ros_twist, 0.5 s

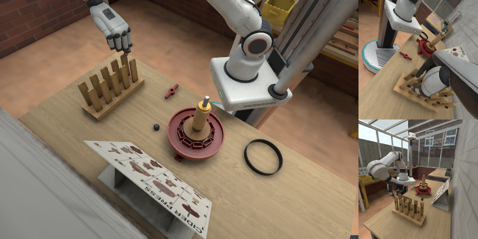R 612 -152 201, 0 0 -100, -67 74 1, 11, tips 21 43 176, 22 89 178, 9 62 106, -14 57 94, -30 56 84. Base. Camera 549 617 783, -18 -51 -84, -98 20 8

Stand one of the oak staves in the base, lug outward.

twist: {linear: {x: -0.001, y: 0.003, z: -0.021}, angular: {x: 0.00, y: 0.00, z: 0.01}}
gripper: {position: 0.010}
thumb: {thumb_x: 0.000, thumb_y: 0.000, thumb_z: 0.000}
index: {index_x: 0.000, index_y: 0.000, index_z: 0.000}
middle: {middle_x: 0.000, middle_y: 0.000, middle_z: 0.000}
ring: {ring_x: 0.000, ring_y: 0.000, ring_z: 0.000}
little: {little_x: 0.000, little_y: 0.000, little_z: 0.000}
cmd_vel: {linear: {x: 0.000, y: 0.000}, angular: {z: 0.000}}
